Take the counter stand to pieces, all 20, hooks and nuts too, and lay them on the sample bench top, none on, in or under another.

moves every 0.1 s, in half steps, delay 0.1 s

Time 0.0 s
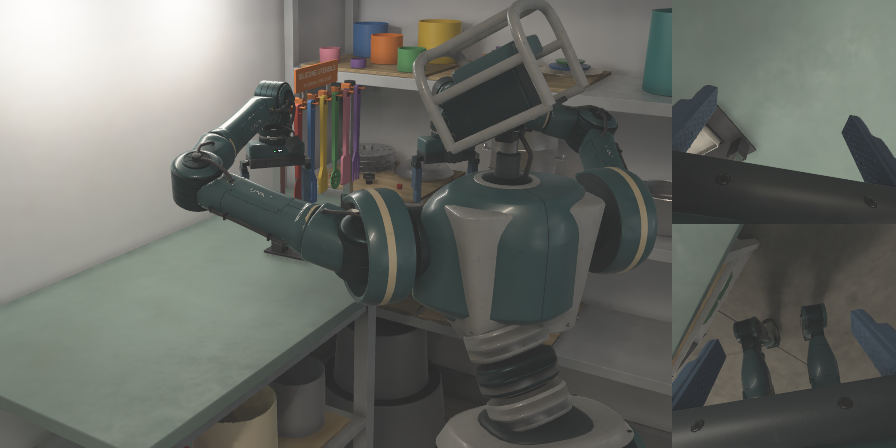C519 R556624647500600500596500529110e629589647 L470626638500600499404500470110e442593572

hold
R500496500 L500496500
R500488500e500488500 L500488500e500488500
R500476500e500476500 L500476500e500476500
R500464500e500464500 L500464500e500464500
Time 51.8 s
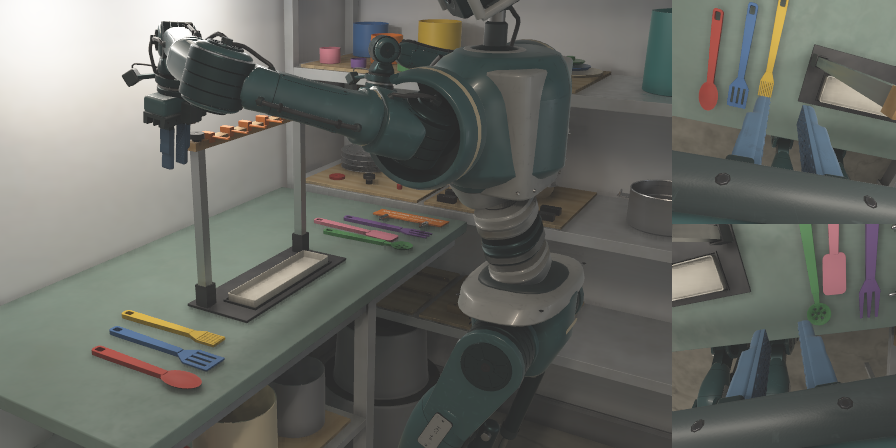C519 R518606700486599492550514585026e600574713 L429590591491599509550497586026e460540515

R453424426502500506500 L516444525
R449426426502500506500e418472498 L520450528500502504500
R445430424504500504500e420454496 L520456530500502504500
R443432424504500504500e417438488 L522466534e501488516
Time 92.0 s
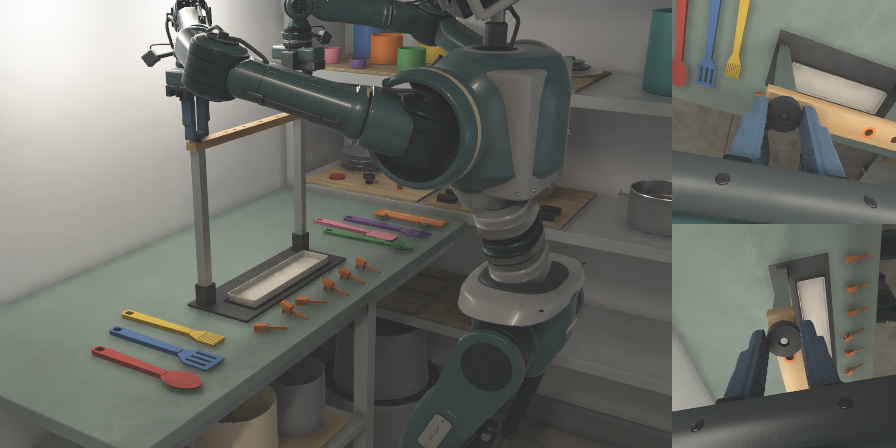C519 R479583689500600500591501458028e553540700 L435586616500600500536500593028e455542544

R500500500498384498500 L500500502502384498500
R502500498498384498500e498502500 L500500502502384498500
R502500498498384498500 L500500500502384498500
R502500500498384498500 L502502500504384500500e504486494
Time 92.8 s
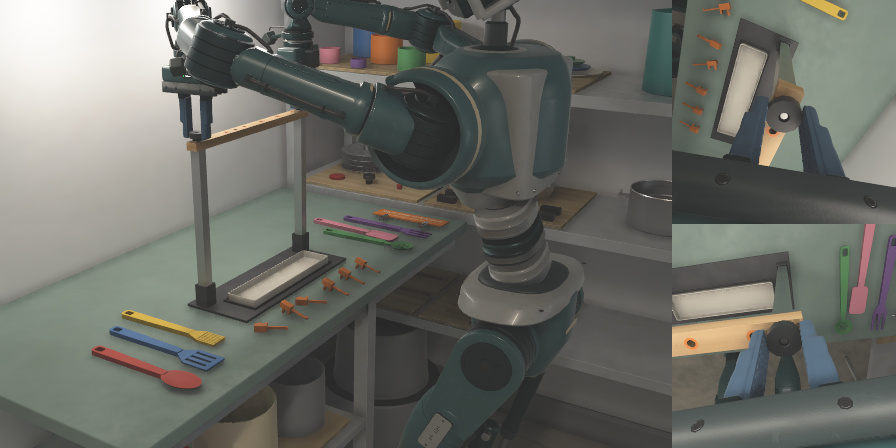C519 R479583689500600500534500594028e552545700 L435586616500600499404500528028e457537544

R500500500498384500500 L500502500502384500500
R500502500498384500500e498506500 L500502500502384500500e506486498
R500502500498384500500 L500502500502384500500
R500502498498384500500 L500502500502384500500e508482501
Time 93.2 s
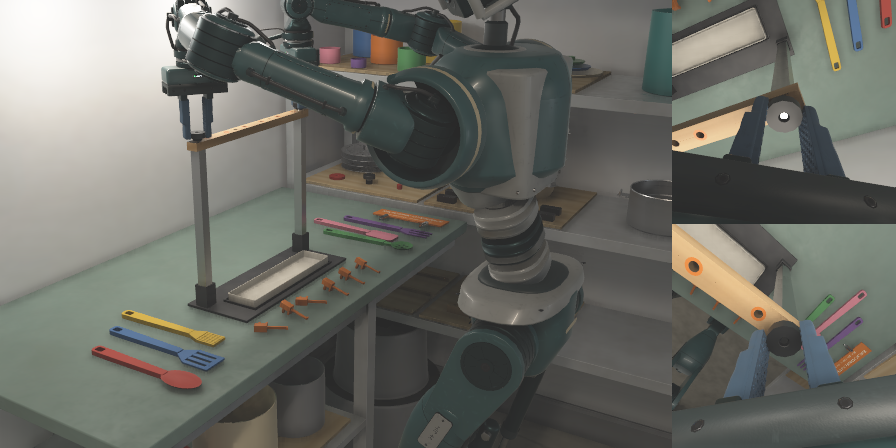C519 R479583689500600501454499589028e551546701 L435586616500600499414500448028e458534544

R500502500496384498500 L500502502502384498500
R500502500496384498500 L498502502502384498500
R500502500498384498500e498504500 L500502502502384500500e510482499
R500502500498384498500 L500502500504384500500
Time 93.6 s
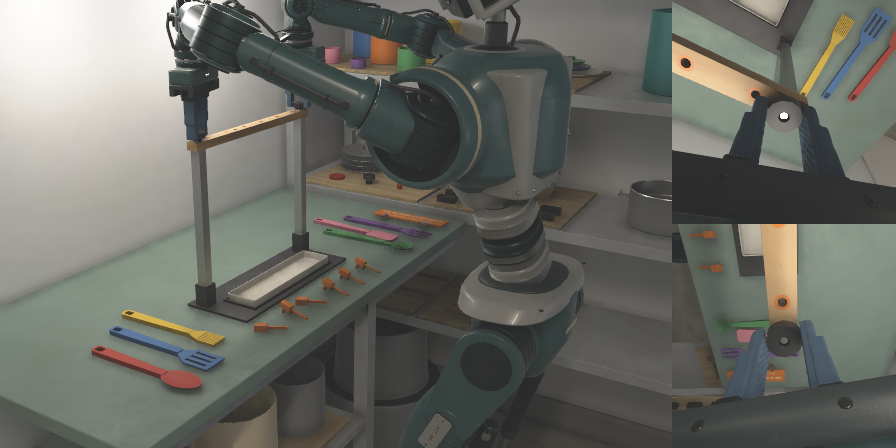C519 R479583689499600500403499525028e551548701 L435586616500600499481499402028e459531545

R502502500498382498500 L500502500504384500500e510480501
R500502500498384498500 L500502502502384498500
R500502500498384498500e500504500 L500502502502384498500
R500502500500384498500 L500502502504384500500
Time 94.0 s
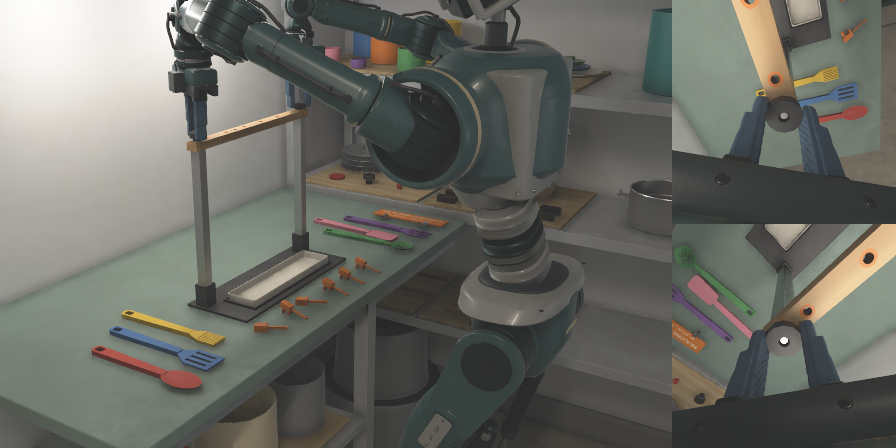C519 R479583689499600500416499446028e551549701 L435586616500600499559499419028e462527546

R500502500500390498500 L500502502502390500500e512480503
R500500500500420498500 L500502502502420500500
R500500502500462498516 L498502502502464500516
R500500502500524500500 L498502500502526500500
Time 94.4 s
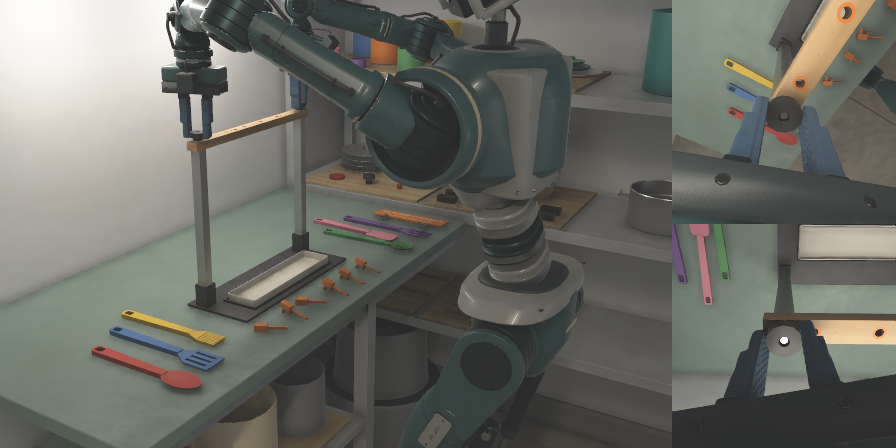C519 R479583689500600500474500404028e550549701 L435586616500600499598499480028e464524547

R500500500500576500500e504492500 L498500500500576502500
R500500500502606500500 L500498500500604502500
R500498500502614500500 L500498500500614502500e492514495
R498500500502616500500 L500500500500616500500
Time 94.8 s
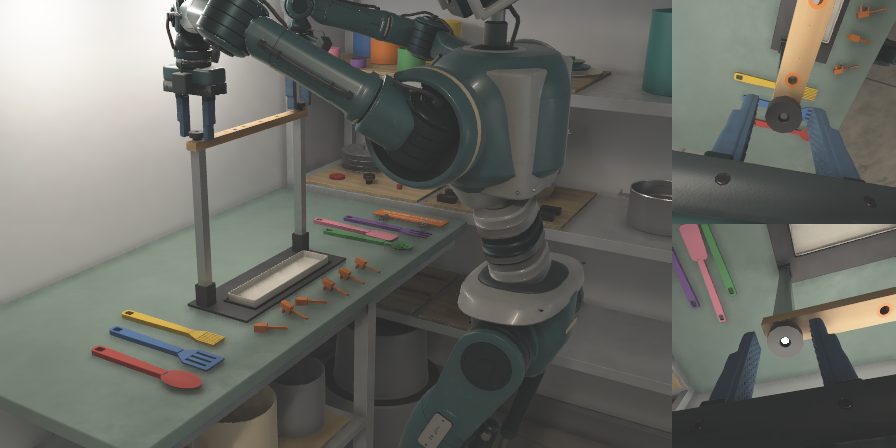C519 R479583689500600500430500429044e551548701 L435586616500600500576500435044e462527545

R500500500502616500500e498490498 L500500500498616500500
R500500500502616500500 L500500500498616502500
R500498500500616500500 L500500500500616502500e492514497
R500500500500616500500 L500500500500614500500
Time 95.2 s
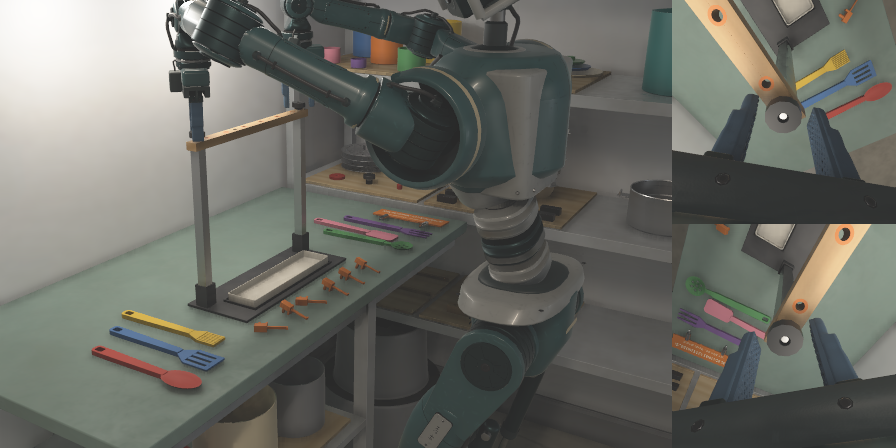C519 R479583689500600500400500493044e551547701 L435586616500600500512500401044e460530545

R500500500502616500500e502490498 L500500500498614500500
R500500500502616500500 L498500500498616502500
R500500500502616500500 L500500500500616502500e494512498
R500500500502616500500 L500500500500616502500
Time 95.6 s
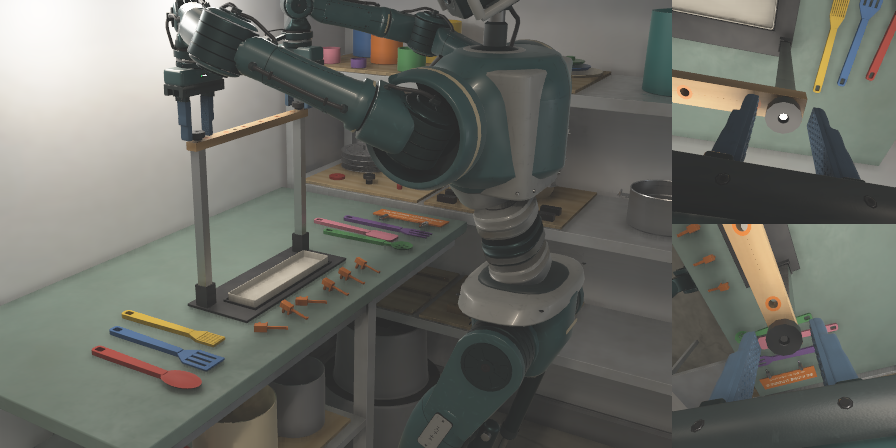C519 R479583689500600500428500569044e551546700 L435586616500600500436500424044e459533544

R500500500502616500500 L500502500498616502500
R500500500500616500500e504490500 L500502500498616502500e496512502
R500500500500614500500 L500500500498616500500
R500500500502616500500 L500498500498616500500
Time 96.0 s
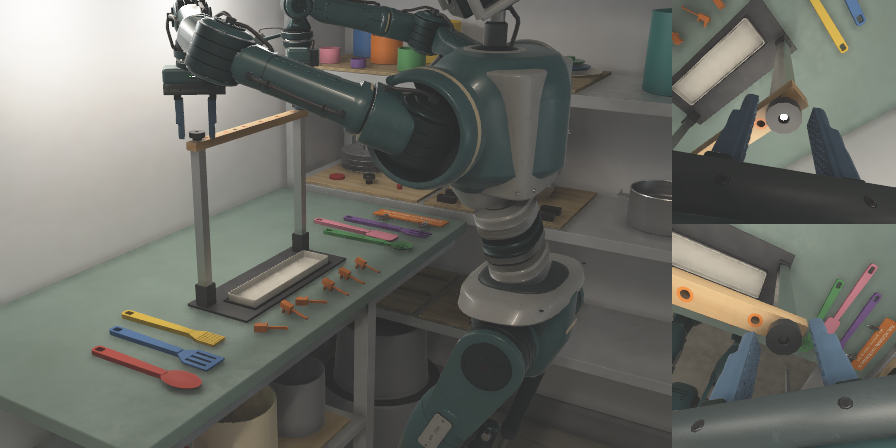C519 R479583689500600500502500600044e551545700 L435586616500600500400500496044e457536544

R500500500502616500500 L500500500500616502500e496510500
R500500500502616500500e504488498 L500502500500614502500
R500500500502616500500 L500500500500616502500
R500500500502616502500 L500500500498616502500
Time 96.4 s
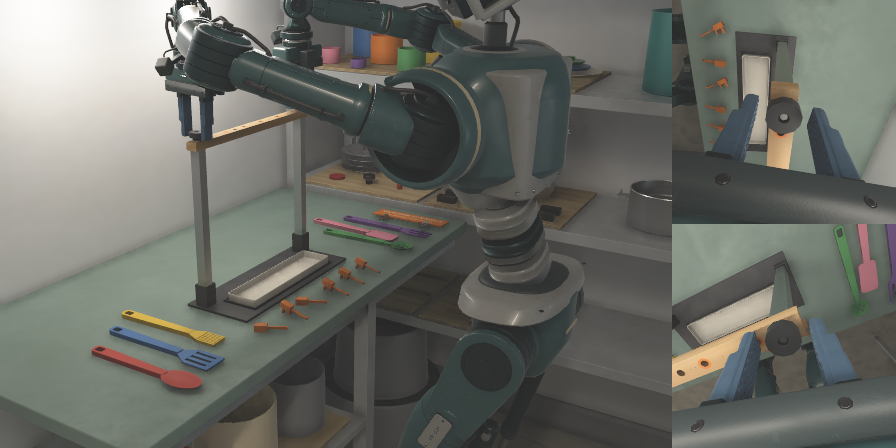C519 R479583689500600500575500566044e552543700 L435586616500600500430500571044e457538544

R500502500502616500500e504490500 L500500500498616502500e498512502
R500500500500616500500 L500500500498616500500
R500498498500616500500 L500500500498616500500e498508502
R500500500502616500500 L500502500500616500500
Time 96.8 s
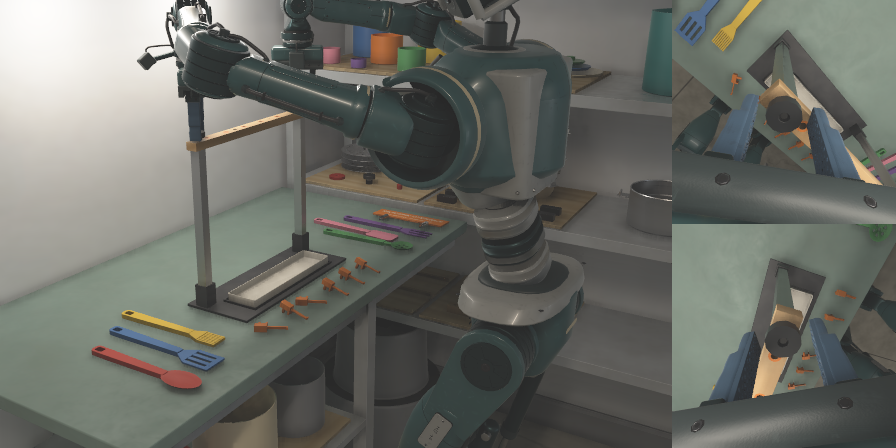C519 R479583689500600500599500489044e552541700 L435586616500600500505500600044e456541544

R500500500502608500500e506490498 L500500500500608502500
R500500500502568500500 L500500498500570502500
R500500500500528500500
R500500500
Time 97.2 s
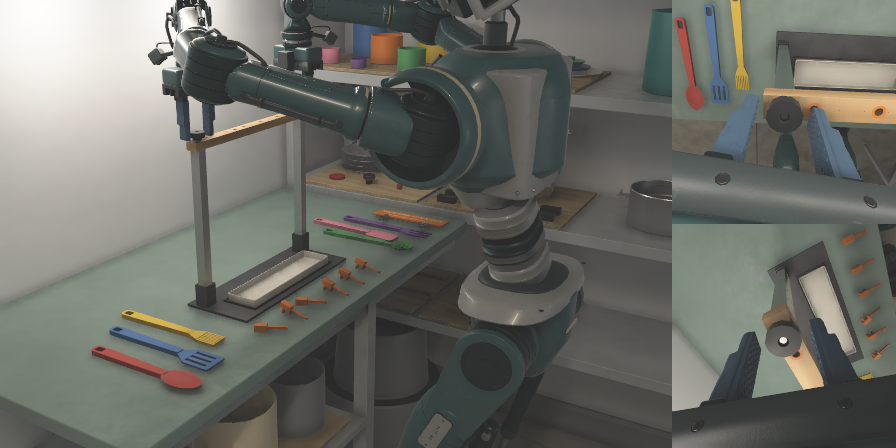C519 R479583689500600500569500427044e553539699 L435586616500600500569500573044e455543544

R500500500500500500460 L500500500500500500460
R500500500500498500460 L500500500500500500460
R500500500500498500460 L500500500500500500460
L500500500500498500466
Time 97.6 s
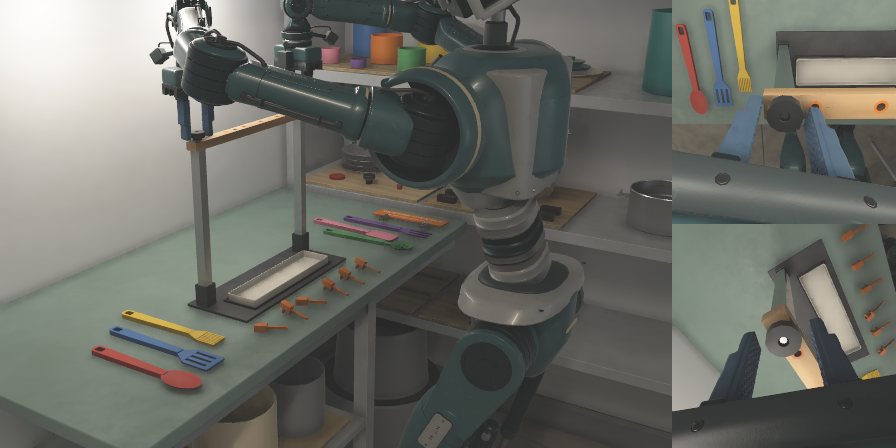C519 R479583689500600500567500426044e552540699 L435586616500600500570500571034e455543544

hold
R500500500500500500460
hold
hold
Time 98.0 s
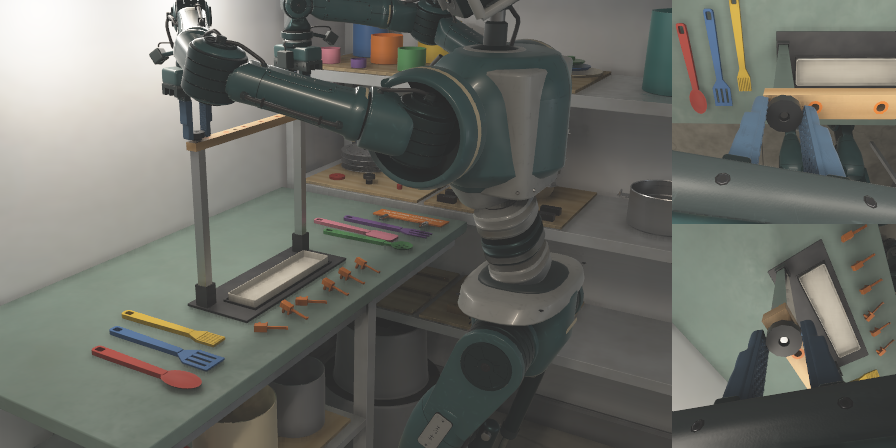C519 R479583689500600500567500426029e552540699 L435586616500600500570500571028e455543544

hold
hold
R500500500500468500500 L500500502500468498500e502494502
R500500500500432500500 L500500502500432498500
R500500500498404500500 L500500500500404498500
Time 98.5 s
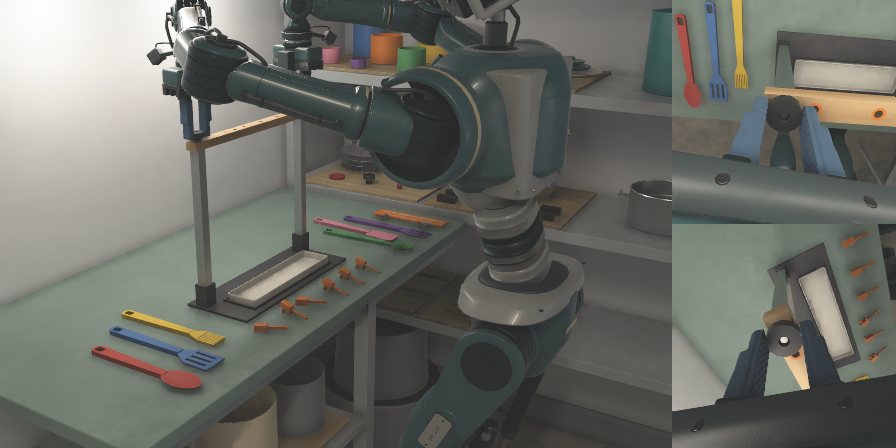C519 R479583689500600500582500443029e552540699 L435586616500600500552500585028e455542544

R500500500498392500500e500506502 L500500500502392498500e504488496
R500500500498386500500 L500500500502386498500
R500500500498384500500 L502500500502384498500
R500500500496384500500 L500500502502384498500e504490494
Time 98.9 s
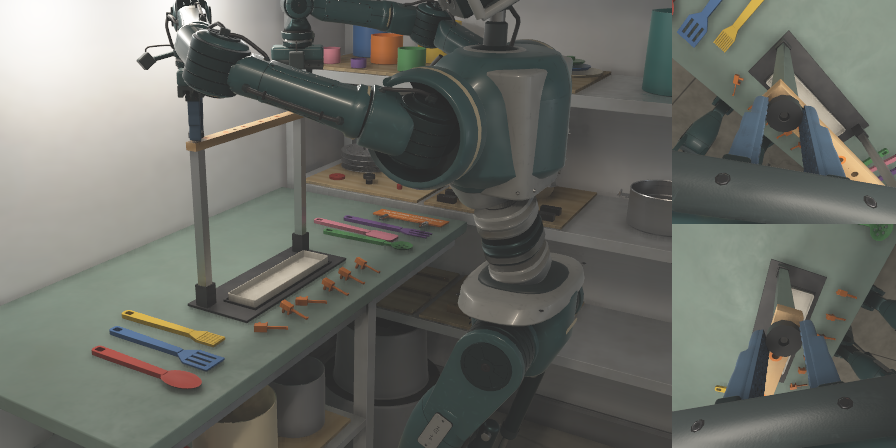C519 R479583689500600501600500508029e552541700 L435586616500600499486501599028e456540544

R500500500496384500500 L500500502504384498500
R502500500498384500500e498506502 L500500502504384500500
R500500500498384500500 L500500500502384500500
R500500498498384498500 L500500500502384500500e506484496
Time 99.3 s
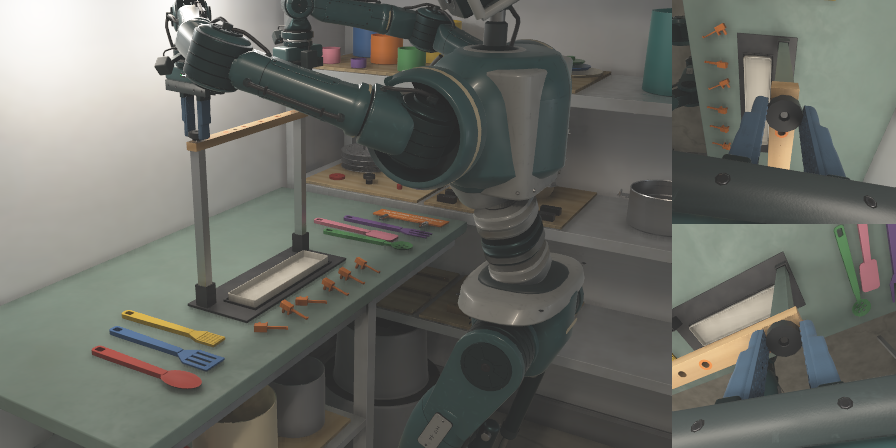C519 R479583689499600500561500579029e552544700 L435586616500600500417501556028e456538544

R500500498498384498500 L500502500502384500500
R500500498498384500500e498502500 L500502500502384500500
R500500500498384500500 L500502500502384500500
R500500500498384500500 L500502502502384500500e506484500
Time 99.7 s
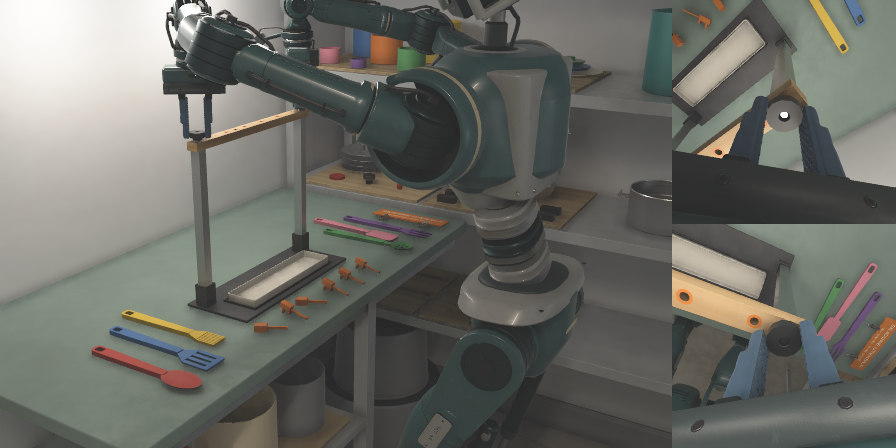C519 R479583689500600500483500599029e551545700 L435586616500600500403500477028e457536544

R500500500498384500500 L500502502502384500500
R500500500496384498500 L500502500502384498500e508482501
R500500500496384498500 L500502500502384498500
R500502498498382498500e498504500 L500502500502384498500
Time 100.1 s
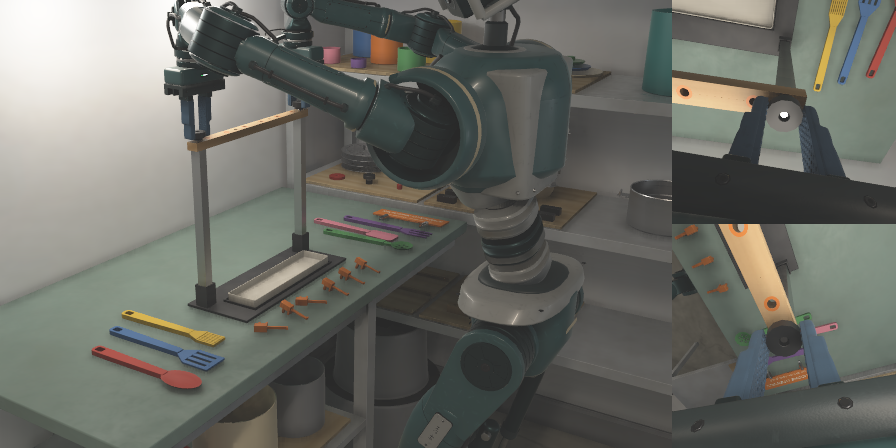C519 R479583689499600500411499545029e551547701 L435585616499600500461499408028e459531544

R502502498498384498500 L500502500502384498500
R502502500498384498500 L500502500502384498500e508484501
R502502500498384498500 L500502502502384498500
R502502500498384496500 L500502502502384498500e510482503
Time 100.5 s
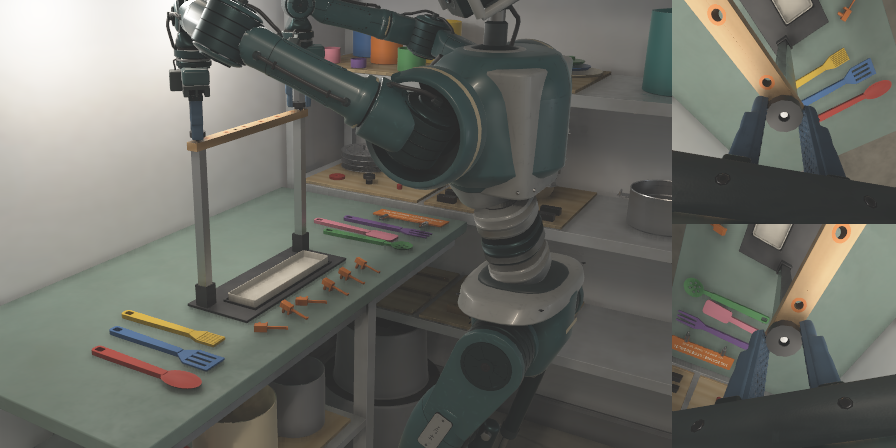C519 R479583689499600500407499464029e551548701 L435585616500600499541499409028e461528545

R500502500498384496500 L500502502504384500500
R500502500498384498500e496500498 L500502502504384500500e512480501
R500502500500390498500 L500502502502390500500
R500500502500420498500 L500502502502420500500
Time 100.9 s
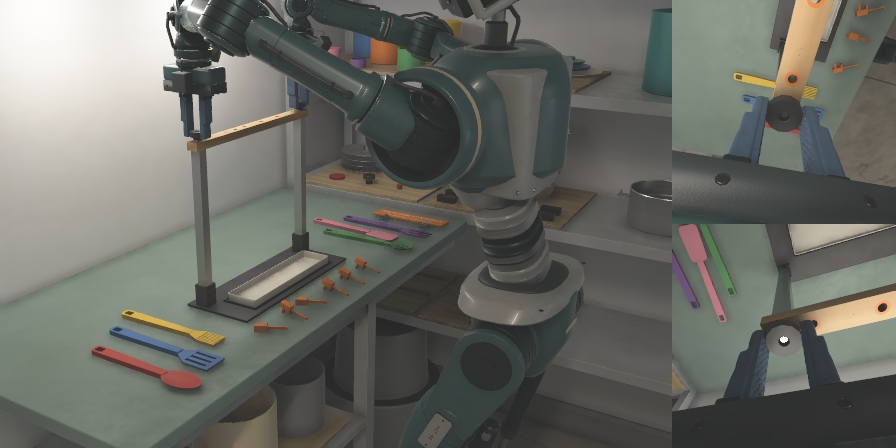C519 R479583689500600500454500411029e551549701 L435585616500600499591499459028e462525546

R500500502500462498515 L500500500502464500515
R500500500500524500500 L500500500502526500500
R500500500500576500500e502494500 L498500500500576502500e494510496
R500500500502606500500 L498500500500604502500
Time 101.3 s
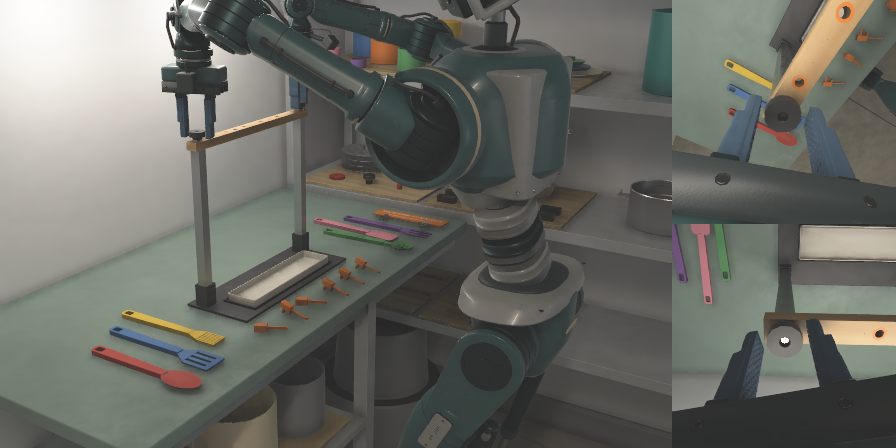C519 R479583689500600500463500407043e550549701 L435586616500600500595500468043e463525546

R500498500502614500500 L500500500500614502500
R500498500502616500500e500492500 L500500500498616500500e490516495
R500500500500616500500 L500500500498616500500
R500500500500616500500 L500500502500616502500
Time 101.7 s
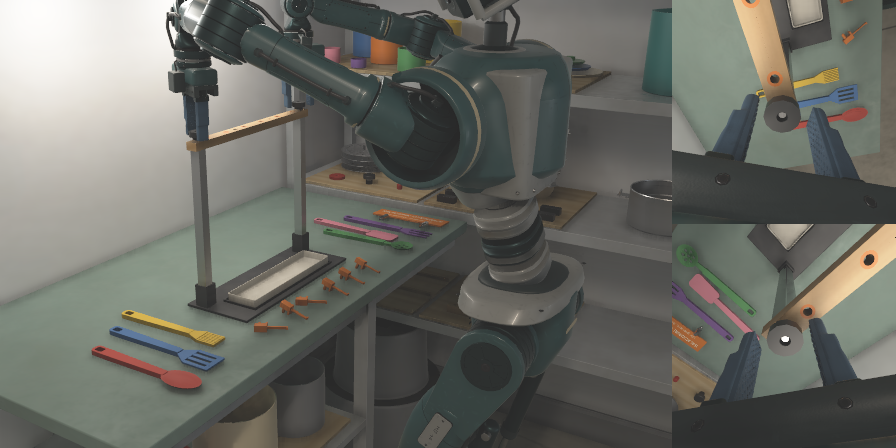C519 R479583689500600500407500463044e551548701 L435585616500600500542500409043e461528545

R500502500502616500500e502494498 L500502500500616502500e492516495
R498500500502616500500 L500500500498616502500
R500500500502616500500 L500498500498616502500
R500500500500616500500e502492498 L500500500498614500500e494514500
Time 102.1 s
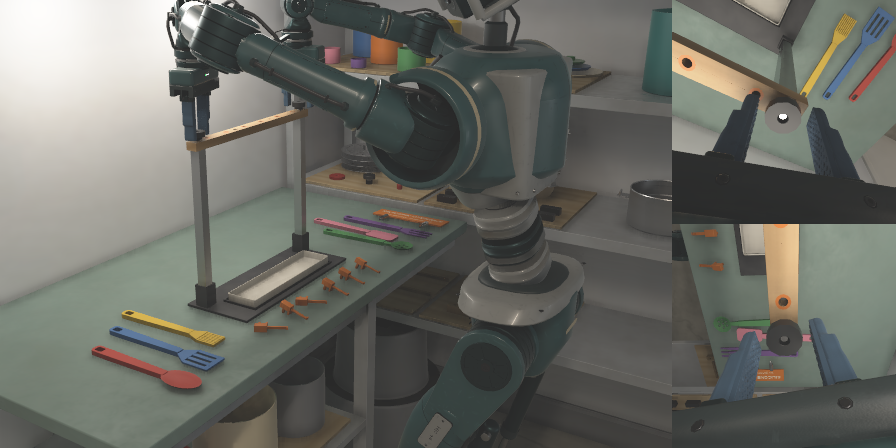C519 R479583689500600500415500553044e551547701 L435585616499600500452500412043e459533544

R500500500500616500500 L498502500498616500500
R500498500502616500500 L500500500498616500500
R500500500502616500500e502492500 L500500500500616502500e494512498
R500500500502616500500 L500500500500616502500
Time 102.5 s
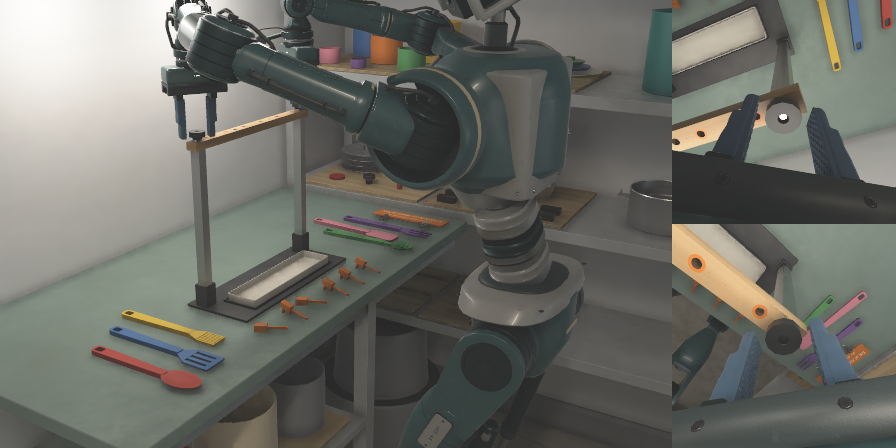C519 R479583689500600500471500596044e551546700 L435585616500600500406500466043e458535544

R500500500500616500500 L500500500498616502500
R502500500500616500500e502492498 L500500500498616500500e496512502
R500502500502616500500 L500500500500616500500
R500500500502616500500 L500500500500616502500
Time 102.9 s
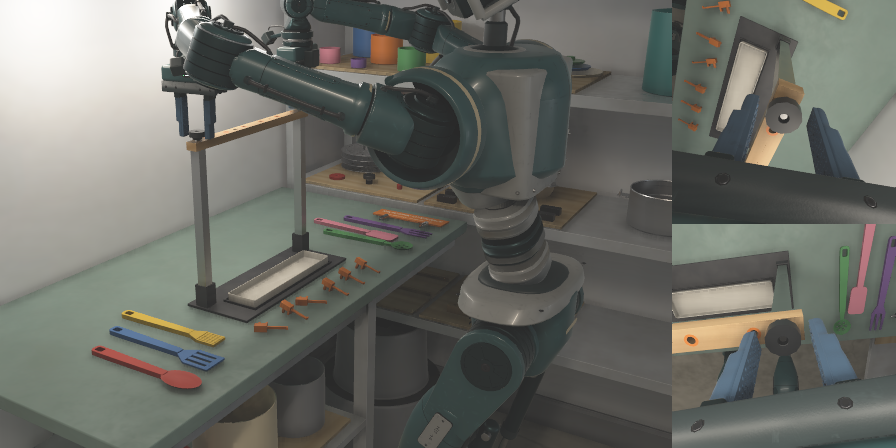C519 R479583689500600500552500586044e552544700 L435585616500600500411500547043e457538544

R500500498502616500500e502490498 L500500500498614502500e498508500
R500500500502616500500 L500500500498616502500
R500498500502616500500 L500500500500616502500
R500500500500614500500e504490498 L500502500500616500500e496510500
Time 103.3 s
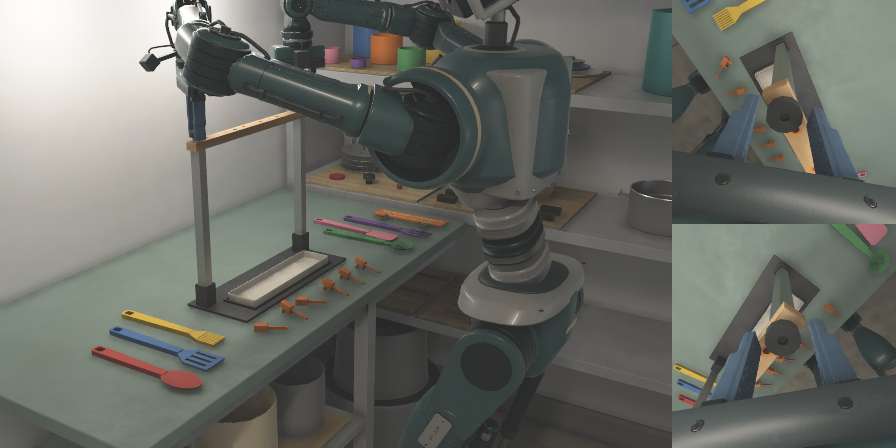C519 R479583689500600500600500509044e552542700 L435585616500600500485500599043e456541544

R500500500500616502500 L500500500498616500500
R500500500502616502500 L500500500498616502500
R500500500502608500500e502488496 L500500500500608502500e498508500
R500500500500570500500 L500500500500570500500
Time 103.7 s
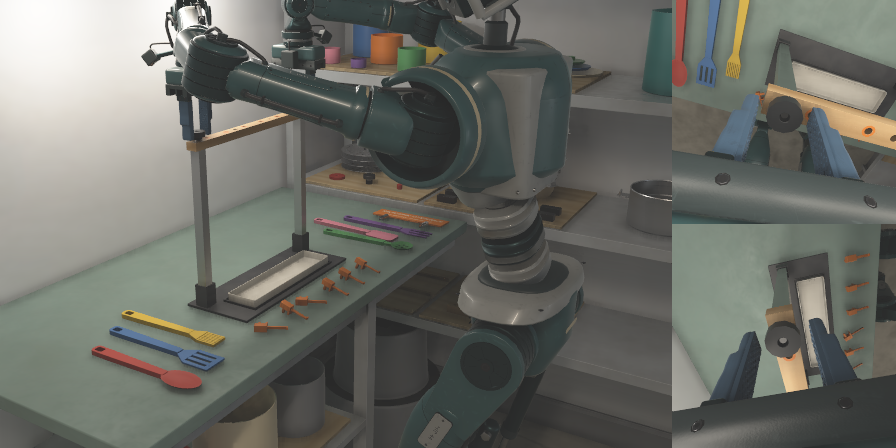C519 R479583689500600500581500441044e553541700 L435586616500600500554500584043e455542544

R500500500500528500500
L500500500500504500500
R500500500500500500460 L500500500500500500460
R500500500500500500460 L500500500500500500460
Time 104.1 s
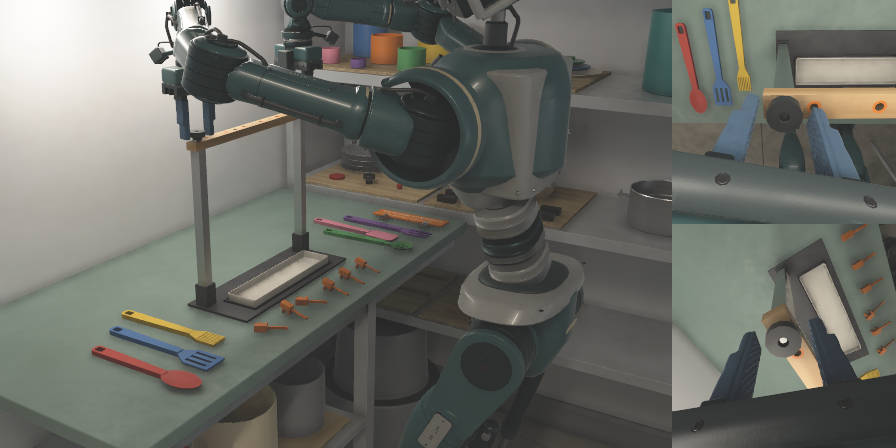C519 R479583689500600500567500425044e553539699 L435585616500600500570500571043e455542544

R500500500500500500460 L500500500500500500460
R500500500500498500467
hold
hold
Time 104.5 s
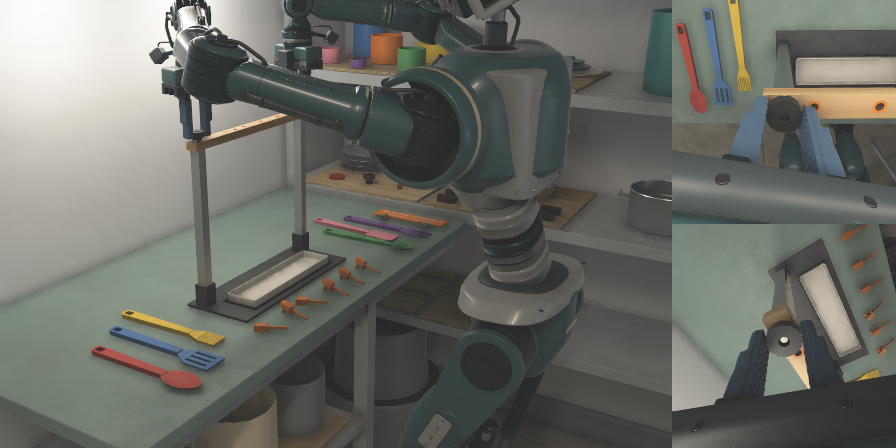C519 R479583689500600500567500426029e553539699 L435585616500600500570500571029e455543544

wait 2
R500500500500468500500 L500500500500466500500
R500500500500432500500 L500500500500430500500
R500500500500404500500 L500500500502404500500e502490498
R500500500498392500500 L500500500502392500500
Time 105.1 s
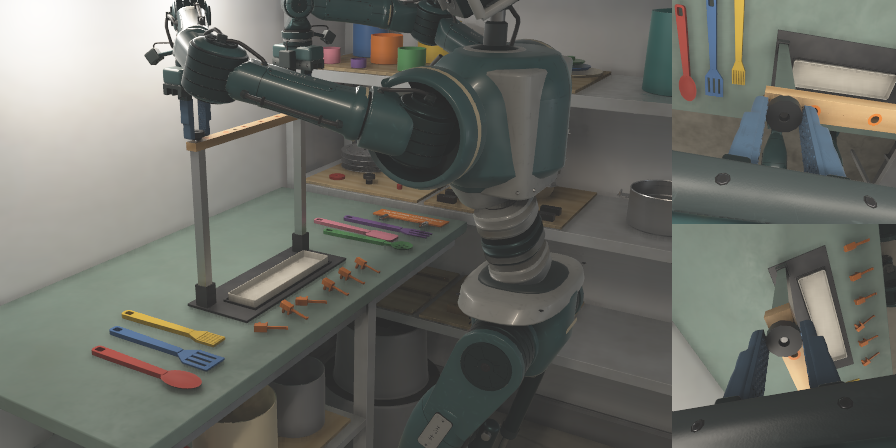C519 R479583689500600500587500450029e552541700 L435585616500600500544500590029e455542544

R500500500498386500500e498506502 L500500500502386498500
R500500500498384500500 L500500502502384498500
R500500500498384498500 L500500502502384498500e504488500
R500500500498384498500 L500500502502384498500
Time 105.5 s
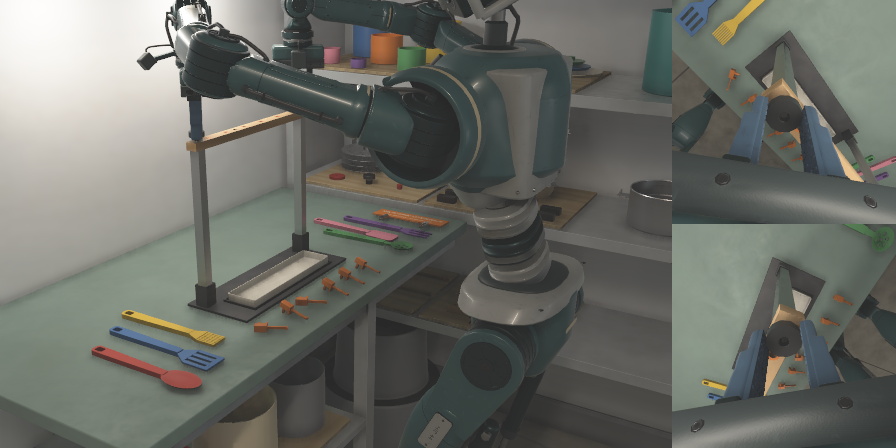C519 R479583689499600500598500519029e552542700 L435585616500600500475500597029e456540544

R500500500498384498500 L500500500502384498500e504488498
R502500500498384498500 L500500500502384500500
R502500500498384498500e498504500 L500502500502384500500e506482496
R500500500498384498500 L500502500502384500500
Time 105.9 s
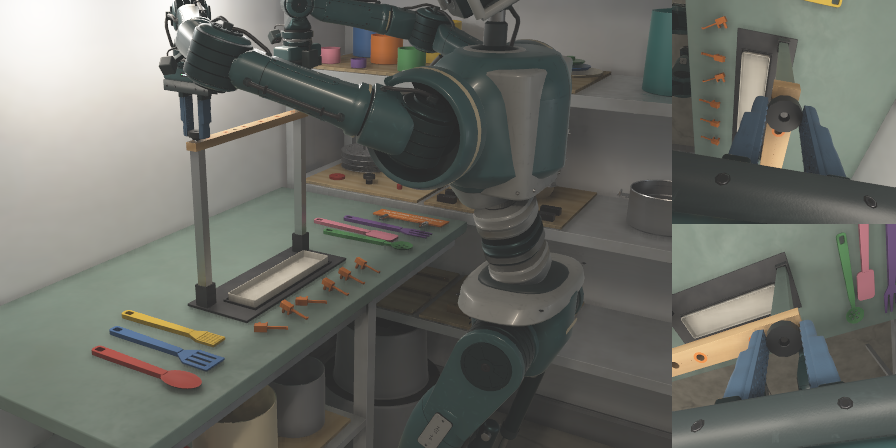C519 R479583689500600500552500585029e552544700 L435585616500600499412500547029e457538544

R500500500498384498500 L500502500502384500500
R500502498498384500500e498506500 L500502502502384500500e504488498
R500502498498384500500 L500502502502384500500
R500502500498384500500 L500502500502384500500
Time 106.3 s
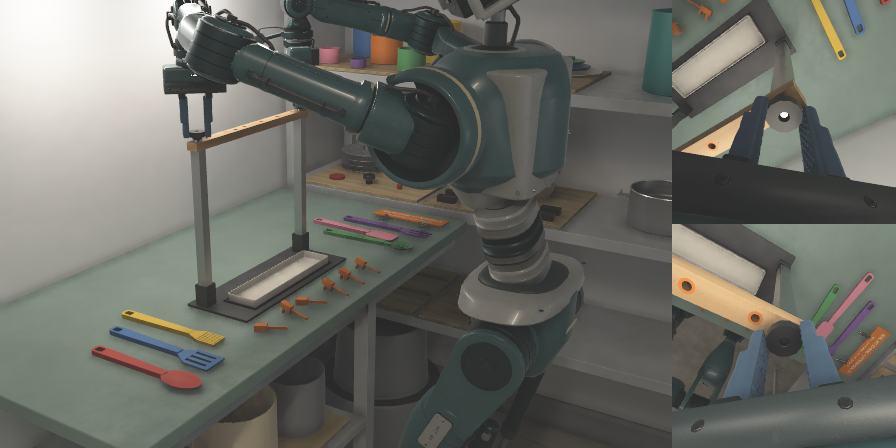C519 R479583689500600501473499596029e551545700 L435585616500600500406500467029e458535544

R500502500496384498500e498506500 L500502500502384498500e506484498
R500502500496384498500 L500502500502384498500
R500502498496384498500 L500502500502384498500
R500502500498384498500 L500502502502384498500e508486501
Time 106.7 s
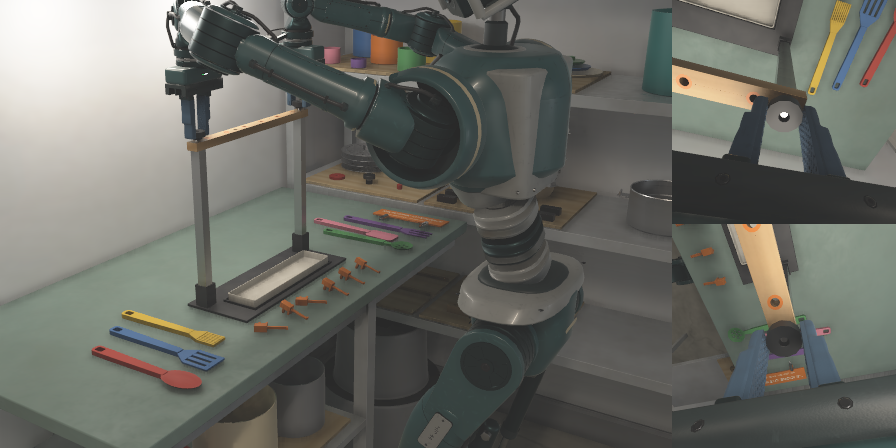C519 R479583689499600501411499545029e551547701 L435585616500600499461499408029e459532545

R500502500498384498500 L500502502502384498500
R502502500498384498500e498502500 L500502502502384500500e510482501
R502502500498384498500 L500502502504384500500
R502502500498384498500 L500502502504384500500e510480501
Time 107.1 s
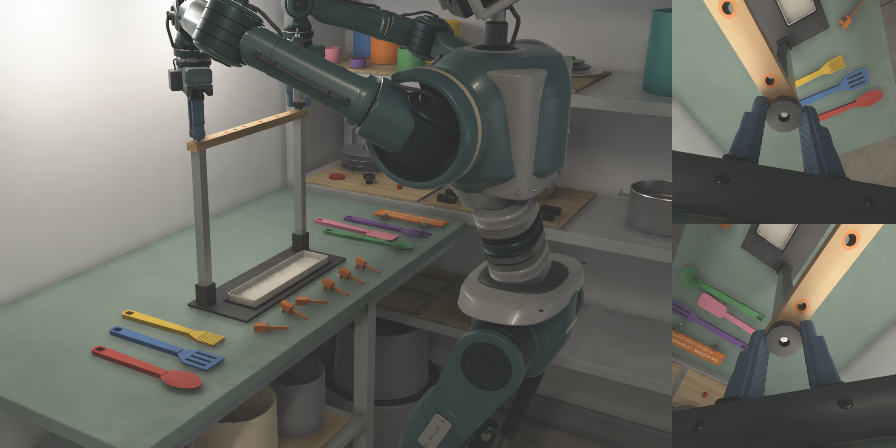C519 R479583689499600500407499464029e551548701 L435585616500600499542499409029e461529545

R500502500500384498500 L500502502502386500500
R500502500500390498500 L500502502502390500500
R500500502500420498500e498498498 L500502502502420500500e510486501
R500500502500464498515 L500502500502464500515
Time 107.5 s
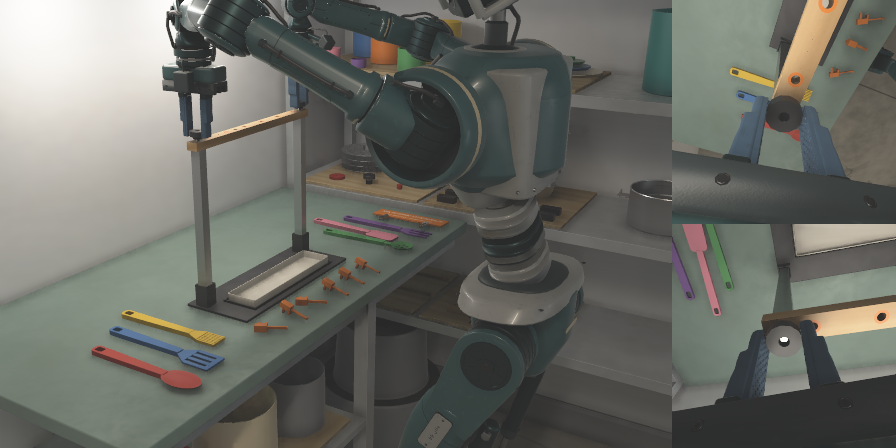C519 R479583689499600500462500407029e550549701 L435585616500600499595499468029e463525546

R500500500500524500500 L498500500502526500500
R500500500500576500500 L498500500500576502500
R500500500502606500500 L498500500500604502500e490516495
R500500500502614498500e502492498 L500500500500614502500
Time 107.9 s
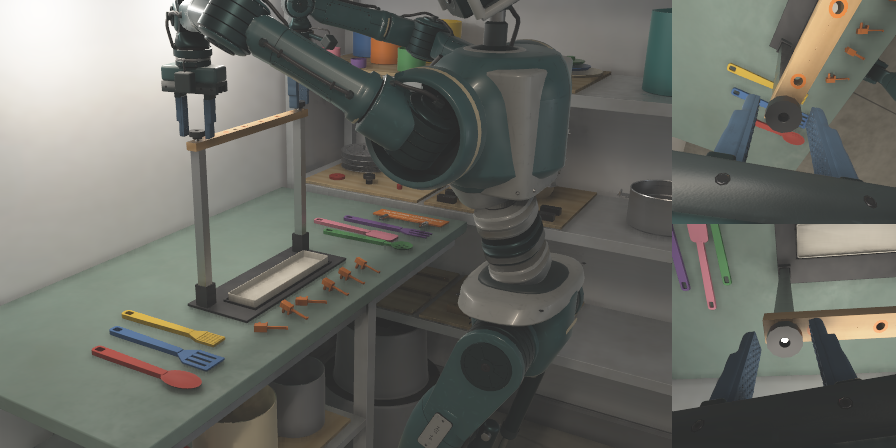C519 R479583689500600500454500411044e551549701 L435585616500600500591500460044e462526546

R500498500502616500500 L500500500500616500500
R498498500502616500500 L500500500498616500500
R500500500500616500500e502494500 L500500500498616502500e492516497
R500502500500616500500 L500500500500616502500
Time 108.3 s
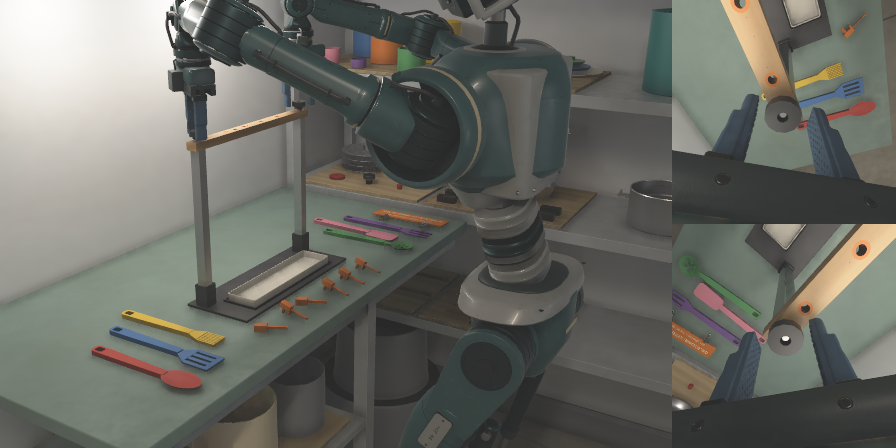C519 R479583689500600500404500473044e551548701 L435585616500600500533500406044e460529545

R500500502502616500500 L500500500500616500500
R500500500502616500500e502492498 L500500500498616500500e494514500
R500500500502616500500 L500500500498616502500
R502500500502616500500 L500500500500616502500
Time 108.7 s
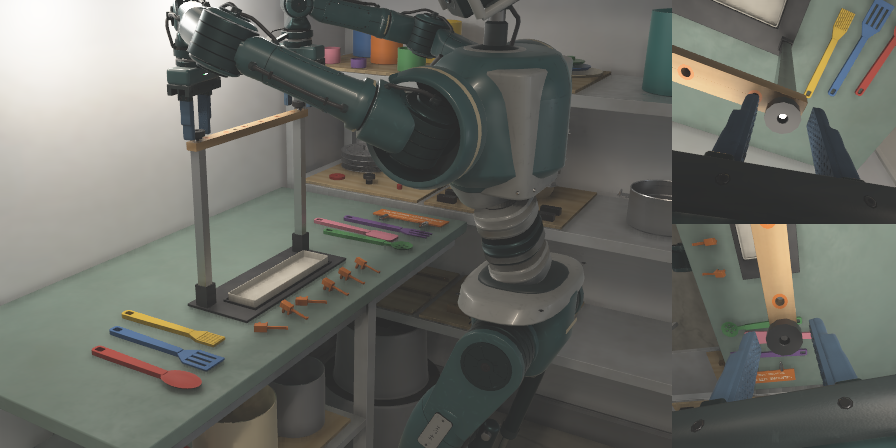C519 R479583689500600500415500553044e551547701 L435585616500600500452500412044e459533544

R500500500502616500500e502492498 L500500500500616502500e494514500
R498500500500616500500 L498502500498614502500
R500500500500614500500 L500500502498614502500e496510502
R500500500502614500500 L500500500498616500500
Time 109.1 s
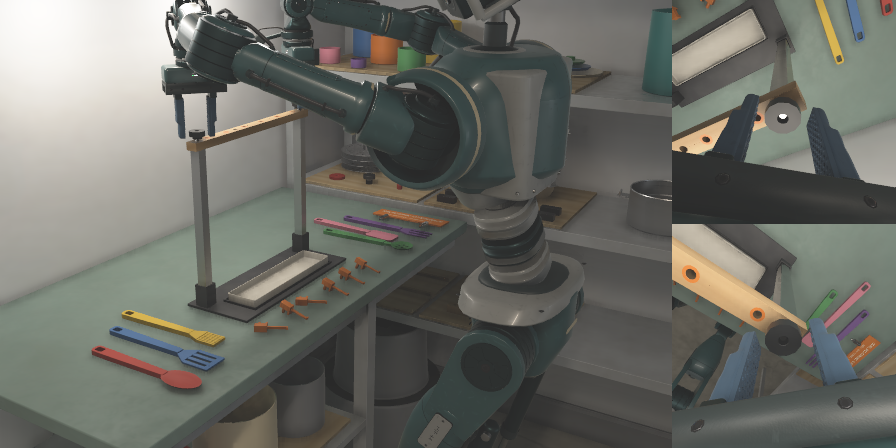C519 R479583689500600500492500600044e551545700 L435585616500600500401500486044e457536544

R500500500502616500500 L500500500498616500500e496510500
R500500498502616500500 L500500500500616502500
R500500500502616500500e504490498 L500500500500616502500
R500500500502616500500 L500500500498616502500
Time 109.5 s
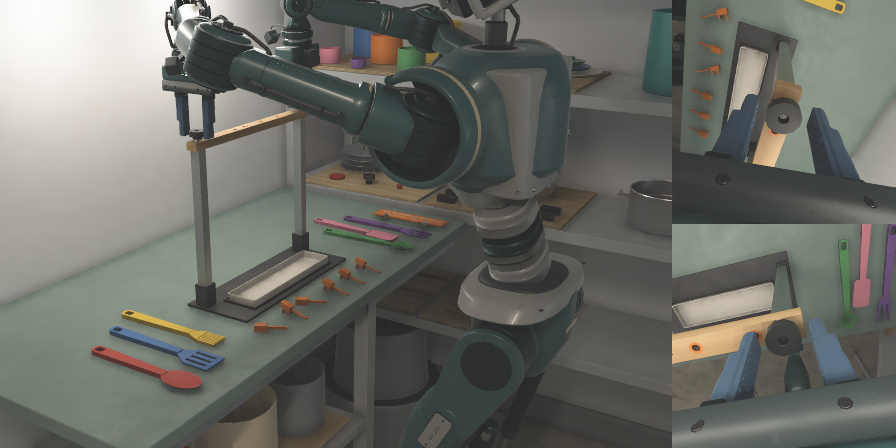C519 R479583689500600500560500580044e552544700 L435585616500600500417500555044e456538544

R500500500502616502500e504488498 L500500500498616502500e498508502
R500500500500616502500 L500500500498616500500
R502500500500616500500 L500500500500616500500e498506500
R500500500500616500500 L500500500500616500500
